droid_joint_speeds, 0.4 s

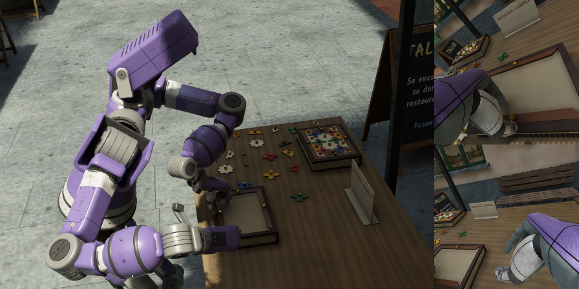R joints 162 125 -129 116 -70 70 -172, 335 -346 213, -5 71 -70, 100 7 0, 15, tips 15 26 124, 15 68 125, 6 44 74, -10 40 66. L joints 97 -2 -110 120 56 -115 158, 299 -45 73, 0 0 -100, -84 -55 0, 13, tips 15 -27 125, 15 -67 125, 7 -43 72, -10 -40 66. Torso joints 476. Base. Camera 438 -1413 1135, -8 85 -51, 100 4 -9

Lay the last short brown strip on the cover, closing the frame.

[0.00, 0.00, 0.01, 0.01, 0.00, 0.00, 0.01, 0.85, 0.000, 0.000, 0.000, 0.000, 0.000, 0.000, 0.000, 0.000, 0.000, 0.000, 0.000, 0.000, 0.11, -0.01, 0.04, 0.06, 0.12, 0.00, 0.05, 0.87, 0.000, 0.000, 0.000, 0.000, 0.000, 0.000, 0.000, 0.000, 0.000, 0.000, 0.000, 0.000, -0.003, 0.000, 0.000, 0.000]
